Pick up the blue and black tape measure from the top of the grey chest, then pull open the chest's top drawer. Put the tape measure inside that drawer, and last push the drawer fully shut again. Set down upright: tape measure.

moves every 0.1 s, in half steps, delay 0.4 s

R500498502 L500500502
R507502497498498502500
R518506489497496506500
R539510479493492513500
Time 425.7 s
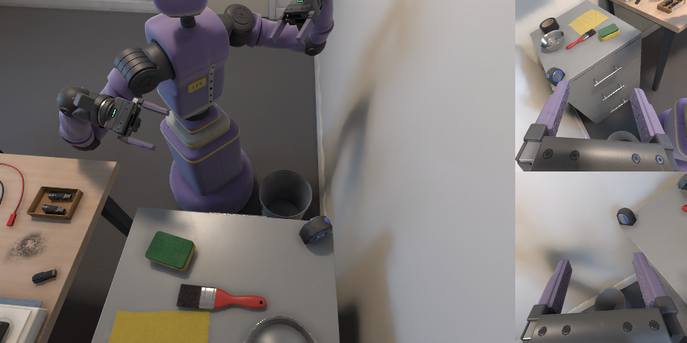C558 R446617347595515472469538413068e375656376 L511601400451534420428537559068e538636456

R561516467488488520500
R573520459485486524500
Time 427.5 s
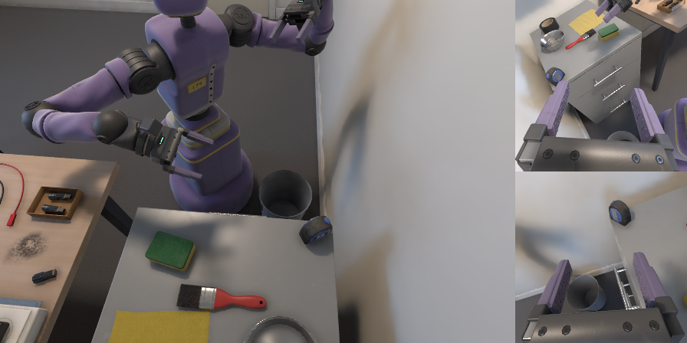C558 R469624333592535484477517404068e375623361 L511601400451534420428536559068e538636456

R492502488502506498500
R488504477505508495500
R484508466507510493500
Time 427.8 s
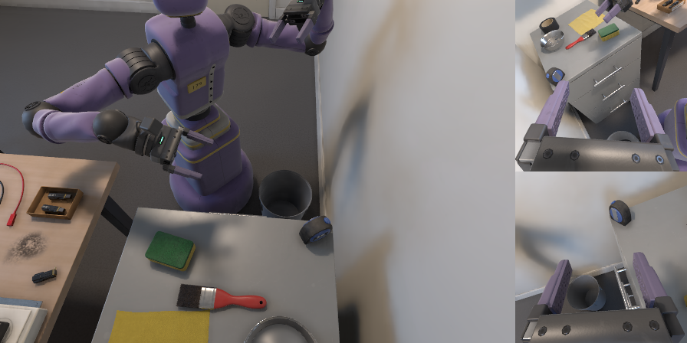C558 R469624333592535484476517404068e375623361 L511601400451534420428536559068e538636456

R483514460508512491500e502524498 Le500502500
R486520457511512488500e509536496
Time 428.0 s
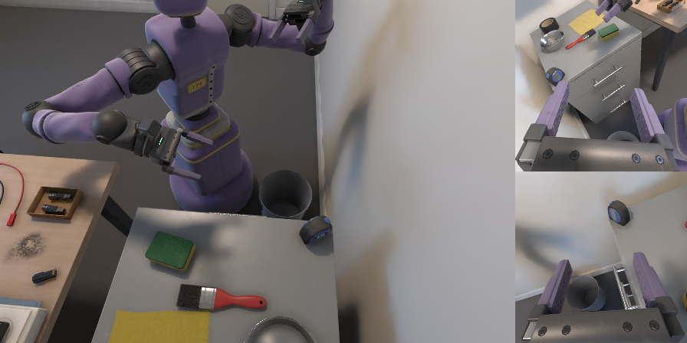C558 R469624332592535482475517405068e375624361 L511601400451534420428536559068e538636456

R492526456512510488500e514536492
R500534457514508491500e518536489
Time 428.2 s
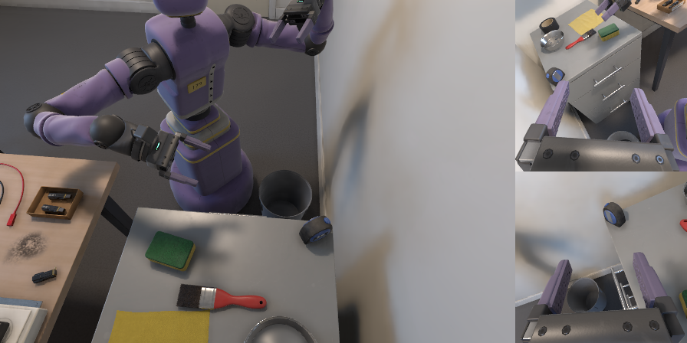C558 R467625327592533480472521406068e375626361 L511601400451534420428536559068e538636456

R512540462514506491500e528536483
R526544470514502492500e536538481
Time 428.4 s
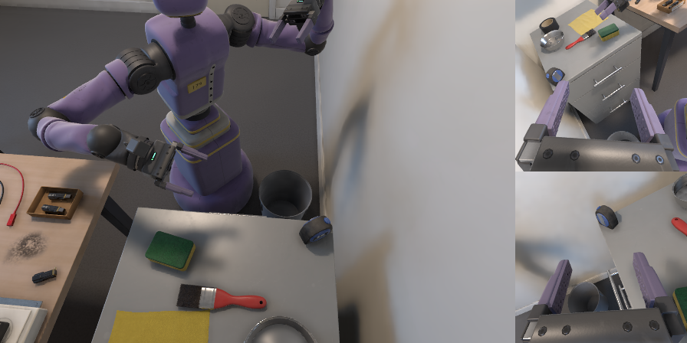C558 R466627322593530477469526409068e376631361 L511601400451534420428536559068e538636457

R545546480511498496500e548534475
R561546490508494500500e559526469
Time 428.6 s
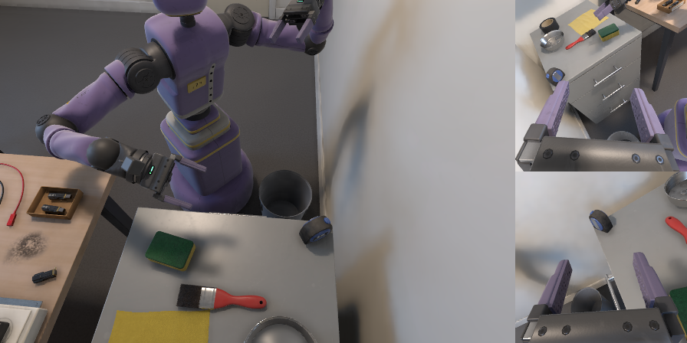C558 R466630318593528476468531411068e377633360 L511601400451534420428536559068e538636457

R576542498506490503500e568518466
R582536506501486506500e572506467
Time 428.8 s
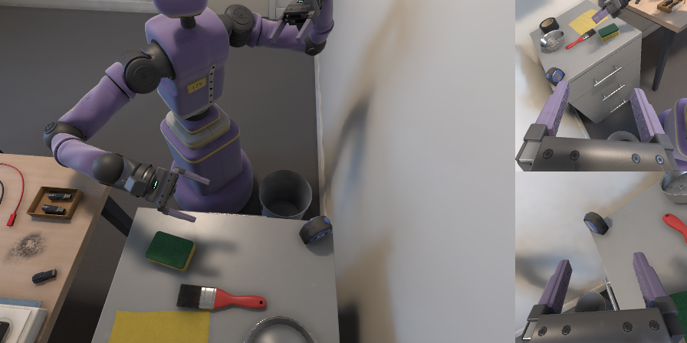C558 R469636313594526477468539414068e382639357 L511601399451535420428536559068e539636457

R585528515494484511500e576494468
R582520518487484516500e575480470
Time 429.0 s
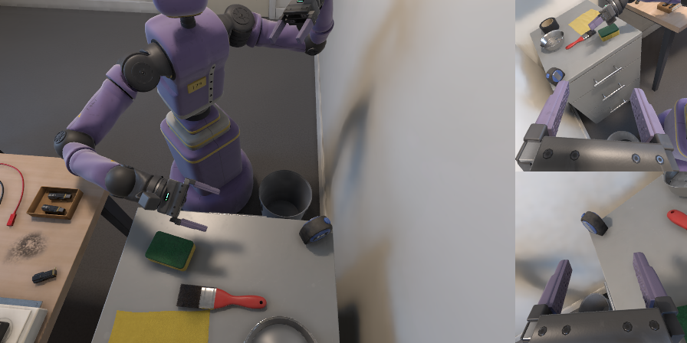C558 R476642311594526480470542414068e388641354 L511601399451534420428536559068e539636457

R576514517482484517500e572472475
R564508515480486519500e567466480
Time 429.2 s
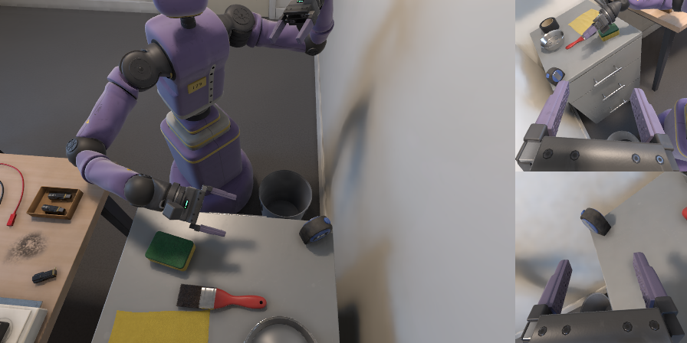C558 R486646311595528485474542413068e396642351 L511601399451535420428536559068e539636457

R553502508476490520500e560462485
R542496502474492519500e553460490
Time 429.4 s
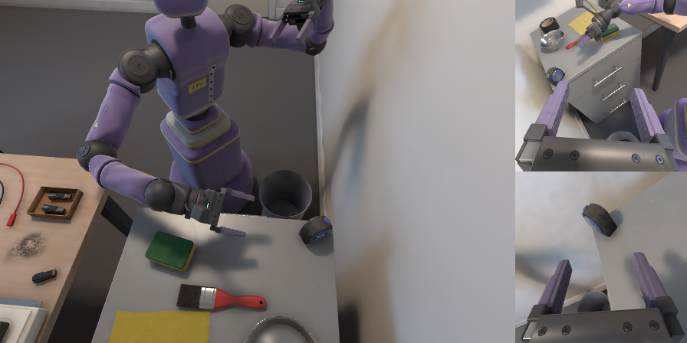C558 R496649313594533490478536410068e403640347 L511601400451534420428536559068e538636457

R531492498476494518500e548462493
R521490496479496514500e537466497
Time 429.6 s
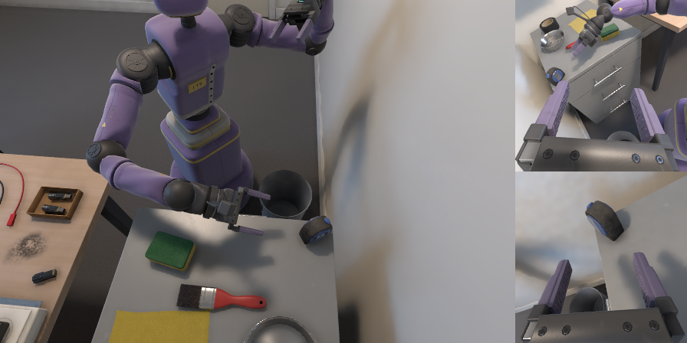C558 R503650314592539493481528406068e410636345 L511601400451534420428536559068e538636457

R513490494482496511500e526472501
R507490495486498508500e520480502
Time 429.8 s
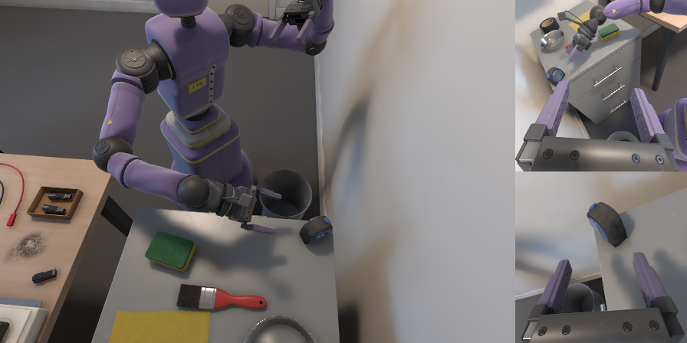C558 R509650314589545492482517403068e416632344 L511601400451534420428536559068e538636457

R502492498491500504500
hold
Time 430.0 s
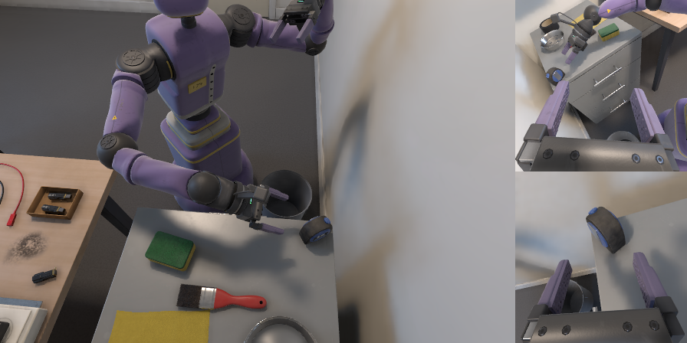C558 R511650314587549490483510402068e418629344 L511601400451534420428536559068e539636457

hold
hold
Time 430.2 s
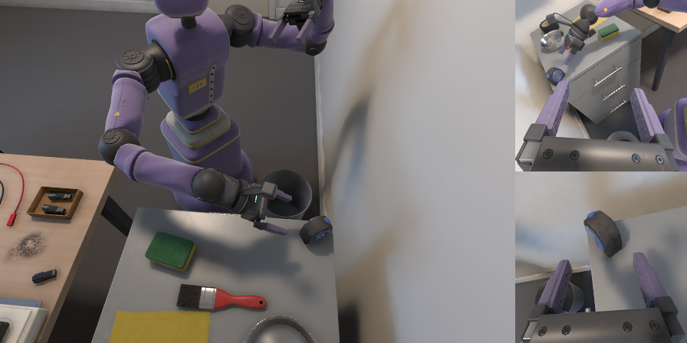C558 R513648313585551488484502401068e421625343 L511601400451534420428536559068e539636457

R510510500
R525522497
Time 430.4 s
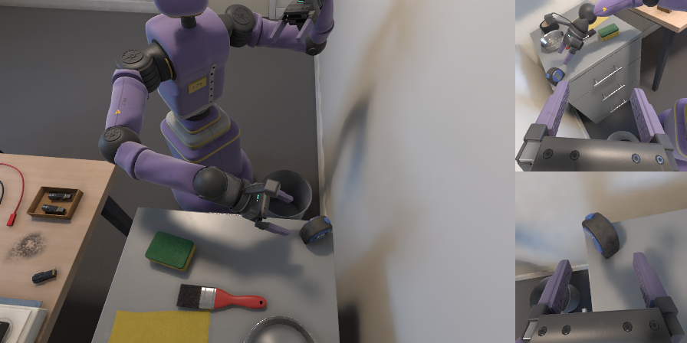C558 R513648312584552487484500401068e421624344 L511601400451534420428536559068e538636457

R542536494500498500500
R554546492498496498500
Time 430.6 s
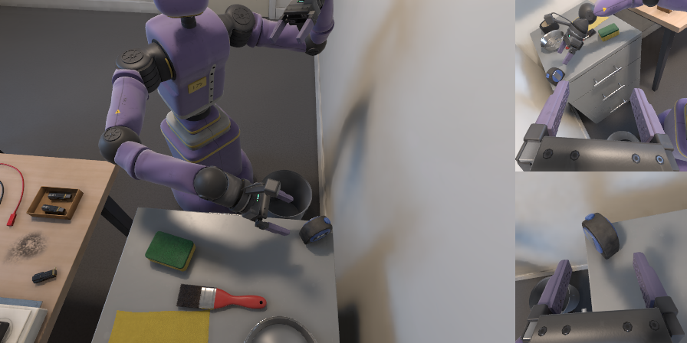C558 R513648312584552487484500401068e421624344 L511601400451534420428536559068e538636457

R552544494
R542538496
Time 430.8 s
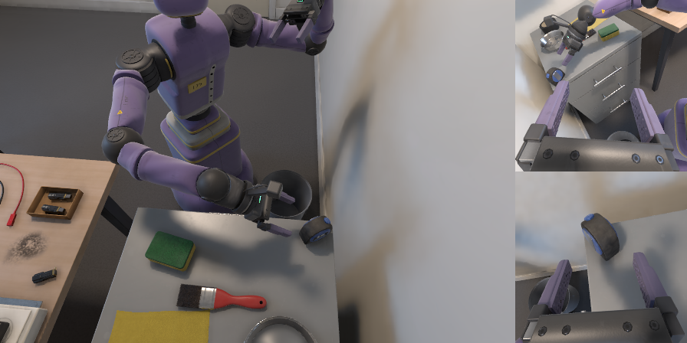C558 R516651312584552487485500401068e425626344 L511601400451534420428536559068e538636457

R529528498500500500500
R518520501
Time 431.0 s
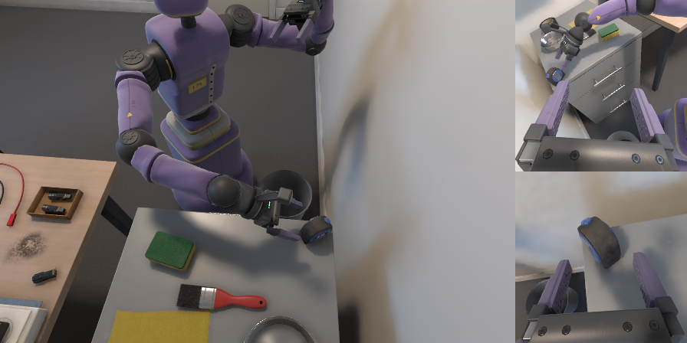C558 R520654311585552488486500401068e429627345 L511601400451534420428536559068e539636457

R507510505
hold
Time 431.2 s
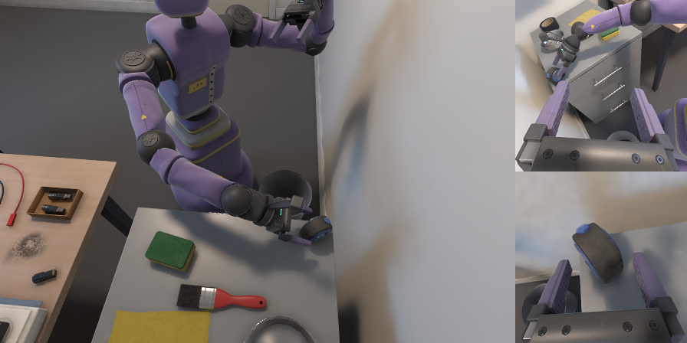C558 R526659310585551489487500401068e438631347 L511601400451534420428536559068e539636457

hold
R491498506500500500460
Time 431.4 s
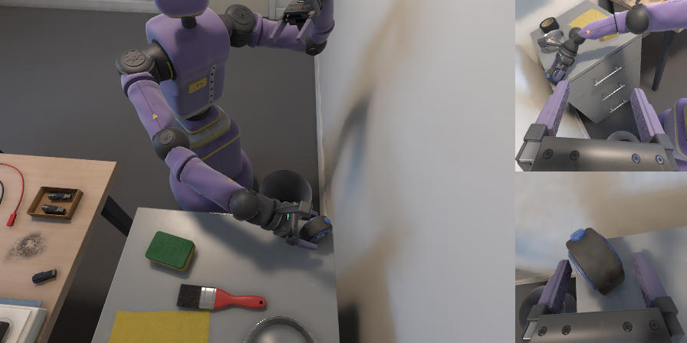C558 R530663309585551489487500401068e448633353 L511601400451534420428536559068e539636457

R493498507500500500460
R493498507500500498460
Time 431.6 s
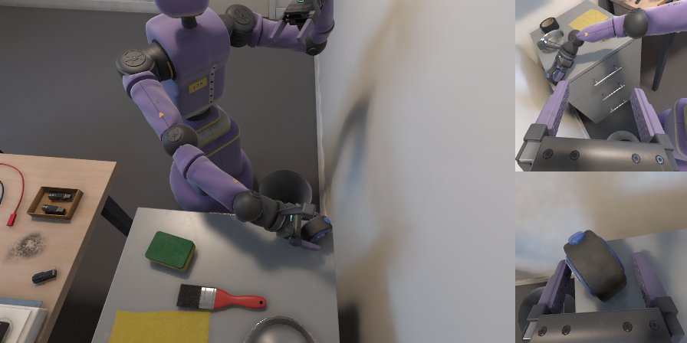C558 R531663309585551489487500401068e450633354 L511601400451534420428536559068e539636457

R493496507500500498460
R493496507500500500460
R493496507500500500468
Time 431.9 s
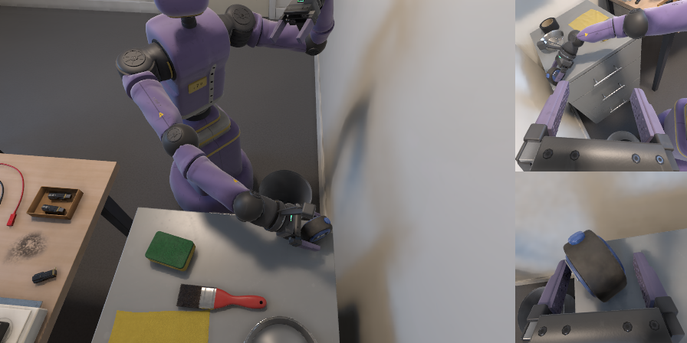C558 R531664309585551489487500401067e450633354 L511601400451534420428536559068e538636457

hold
hold
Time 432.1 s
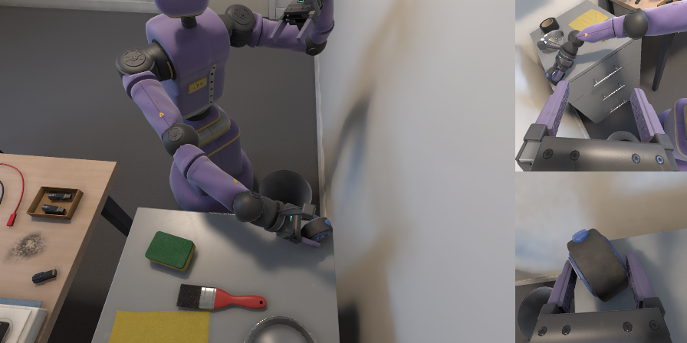C558 R531664309585551489487500401039e450633354 L511601400451534420428536559068e538636457

hold
R492484509 L493510493499502496500
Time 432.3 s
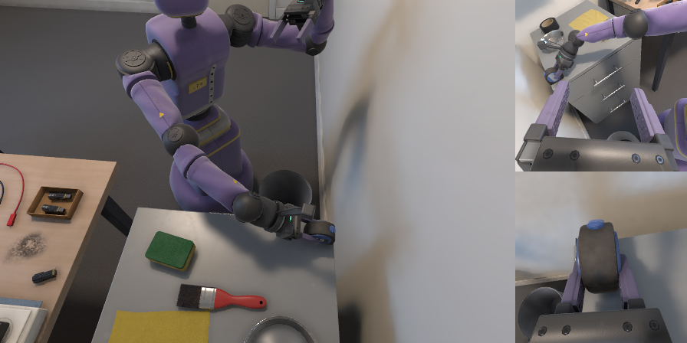C558 R531664309585551489487500401032e450633354 L511601400451534420428536559068e538636457

R488468508 L489526484498504491500
R476448508 L483548470497506485500
R459436510498498500500 L480568457496508479500
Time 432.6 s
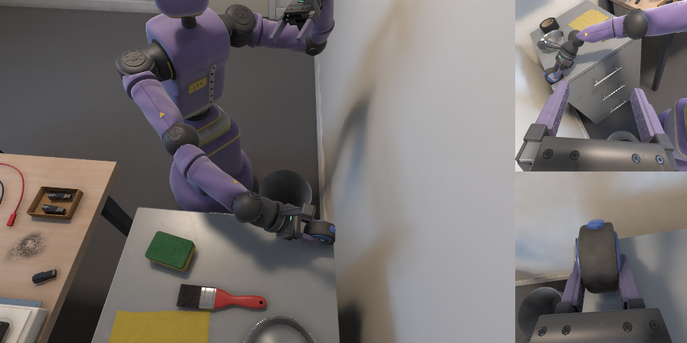C558 R531664309585551489487500401032e450633354 L511601400451534420428536559068e539636457

R434448514498494500500 L477578453497508475500
R413468516500492498500 L475582450497510473500
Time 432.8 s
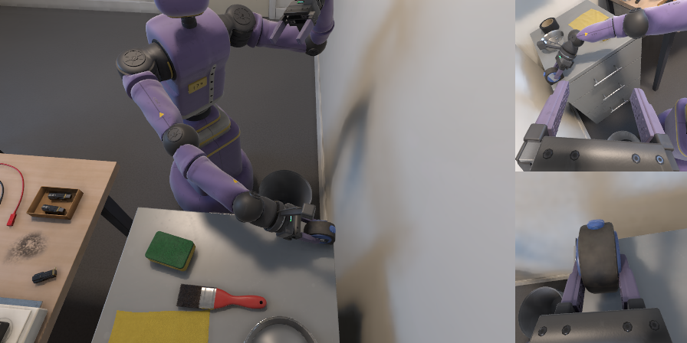C558 R531663309585551489487501401032e449633353 L511602399451535420429538559068e538637457

R403484516502492498500 L475584450495510473500
R403492516502490500500 L477582451495510475500
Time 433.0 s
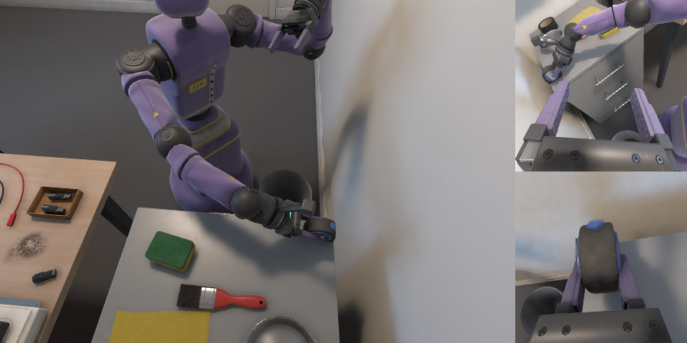C558 R528656309585551489487500401032e440629348 L509609394451537421434544561068e537643455

R403494516500490500500 L477582451495510475500
R404492514500490500500 L479584449495508473500
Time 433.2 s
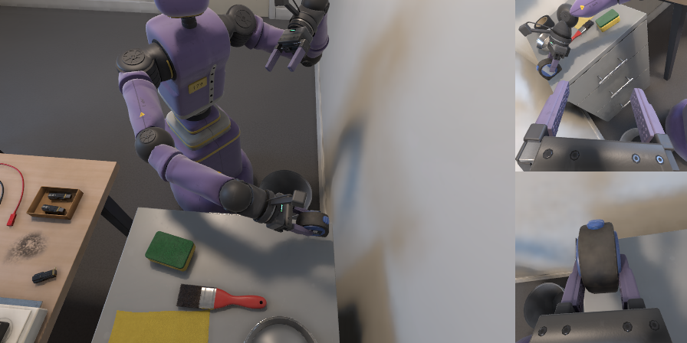C558 R520651310585551491489499401032e428628344 L506618389452540422441551562068e535648453

R408494513500490500500 L479584449497508473500
R416494512500490500500 L479582451497510473500e470534474
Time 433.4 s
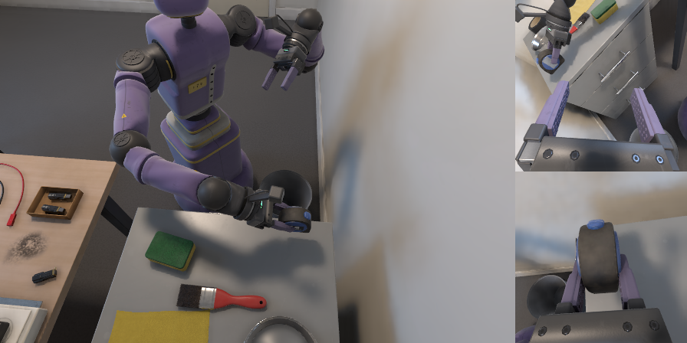C558 R512650311586551493491500400032e422628344 L504626384453543423447556563068e533651452

R439494510 L479582451495510473500
R462494507500496500500 L479584449495508475500
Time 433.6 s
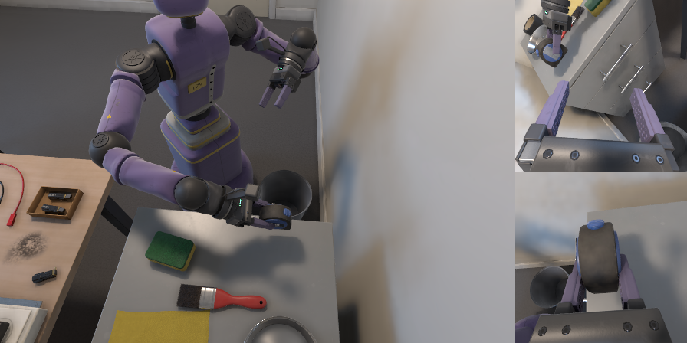C558 R502650313586551496495500400032e412628344 L502635378454546424455562564068e531655451

R483496505 L481584449495508475500
L481582451495508475500
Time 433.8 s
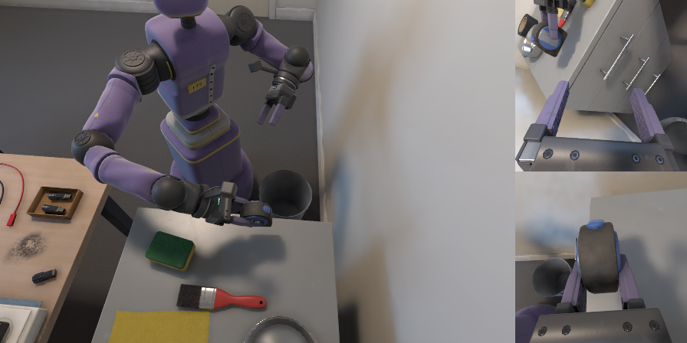C558 R489649314586551499499500400032e399628346 L499647371457550425466568565068e526661447

L479580449495506475500
L477578449493502474488
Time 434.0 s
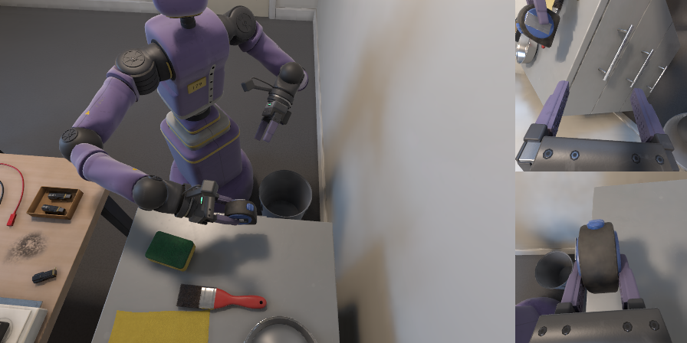C558 R483649315586551501501500400032e396628348 L496656365459553426476573564068e523664445

R497498504500500498500 L475574448492500476500
L475568452492498478483
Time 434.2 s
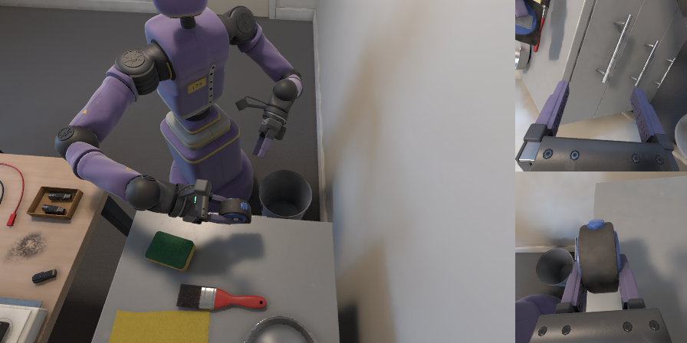C558 R482649315586551502502500400032e395628348 L494666358461555426486576564068e520667442

R500496502 L480550466493496484500
L488528479496496491500
